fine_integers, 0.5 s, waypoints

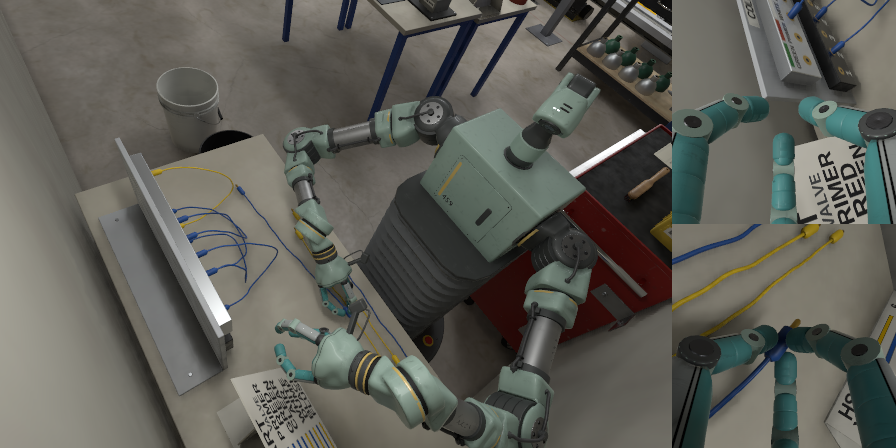R 396 18 67, -6 78 -63, 84 38 39, 11, tips 0 -14 146, 10 5 145, -13 9 146. L 629 55 331, 34 -76 -55, -88 -6 -47, 26, tips 0 21 146, 19 -10 146, -18 -11 147. Base. Camera 786 192 1018, -44 -35 -83, -81 55 20
39593,1752,6667,-11513,-22004,-10032,1088,0,-1408,14601,956,519,14485,-1258,884,14636,62917,5462,33085,16490,-19573,13272,2631,0,2123,14631,1859,-1049,14623,-1799,-1062,14652,0,0,0

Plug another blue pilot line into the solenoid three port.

47780,-1975,12186,-18270,-20243,-13070,0,0,-1088,14470,949,503,14487,-1066,508,14484,62922,5458,33088,16486,-19569,13278,2711,0,2143,14646,1868,-1057,14627,-1888,-1097,14623,1,8,-1
